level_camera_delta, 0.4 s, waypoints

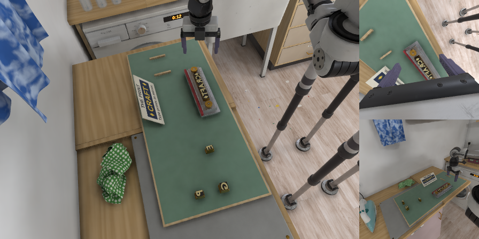R 25 607 676, -1 100 1, 100 1 -9, 100. Base. Camera 1624, -7 84 53, 100 8 0

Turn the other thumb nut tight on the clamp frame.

R532462492500470499510 B499500500
